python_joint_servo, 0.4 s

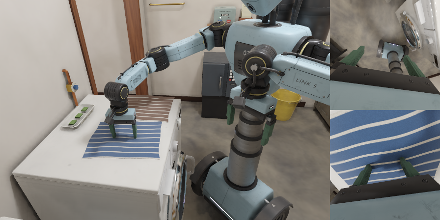R joints 75 21 -78 53 75 -86 -20, 591 -200 863, 0 0 -100, 78 -62 0, 80. L joints 93 53 -78 121 99 -101 69, 370 218 1041, 0 0 -100, 0 -100 0, 110. Torso joints 274. Camera 838 515 1448, -45 -71 -54, -82 56 -5
right.servo_j([1.308, 0.372, -1.366, 0.931, 1.311, -1.507, -0.356])
right.gripper.move(0.080)
left.servo_j([1.619, 0.924, -1.370, 2.104, 1.719, -1.761, 1.199])
left.gripper.move(0.110)
torso.move(0.274)

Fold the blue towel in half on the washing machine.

right.servo_j([1.296, 0.334, -1.361, 0.946, 1.293, -1.510, -0.181])
left.servo_j([1.618, 0.924, -1.370, 2.102, 1.719, -1.761, 1.197])
